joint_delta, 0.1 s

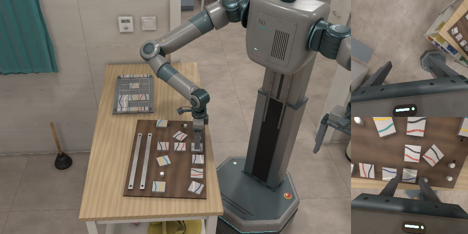R joints 59 36 -98 118 -126 80 -41, 427 -136 60, 0 0 -100, -78 -63 0, 66. L joints 86 68 -61 100 93 -115 33, 539 489 476, 0 0 -100, 0 -100 0, 128. Torso joints 895. Base. Camera 1397 626 1262, -56 -52 -65, -68 73 0

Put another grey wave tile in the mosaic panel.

R494498497490494493496500 B500500500
